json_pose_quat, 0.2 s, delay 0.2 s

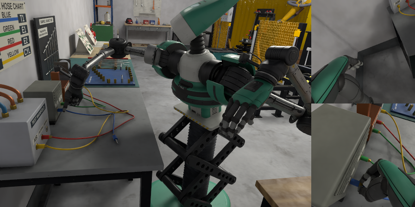R 589 -328 54, 48 11 -87, -37 -88 -31, 0, tips 13 35 123, 16 54 125, 7 45 63, -10 43 56, -22 42 51. L 261 401 233, 0 0 -100, -100 0 0, 96, tips 15 12 123, 21 -106 124, 4 -106 125, -13 -107 122, -28 -104 102. Base. Camera 775 761 520, -51 -78 -38, -85 53 5
{"right": {"position": [0.589, -0.328, 0.054], "rotation": [0.111, -0.941, 0.221, -0.229], "gripper": 0.000, "thumb": [0.013, 0.035, 0.123], "index": [0.016, 0.054, 0.125], "middle": [0.007, 0.045, 0.063], "ring": [-0.010, 0.043, 0.056], "little": [-0.022, 0.042, 0.051]}, "left": {"position": [0.261, 0.401, 0.233], "rotation": [0.000, 0.707, -0.707, 0.000], "gripper": 0.096, "thumb": [0.015, 0.012, 0.123], "index": [0.021, -0.106, 0.124], "middle": [0.004, -0.106, 0.125], "ring": [-0.013, -0.107, 0.122], "little": [-0.028, -0.104, 0.102]}, "base": [0.000, 0.000, 0.000]}

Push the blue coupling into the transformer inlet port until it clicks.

{"right": {"position": [0.586, -0.326, 0.054], "rotation": [0.111, -0.942, 0.220, -0.229], "thumb": [0.017, 0.061, 0.114], "index": [0.021, 0.028, 0.112], "ring": [-0.011, 0.042, 0.056]}, "left": {"position": [0.261, 0.402, 0.232]}}
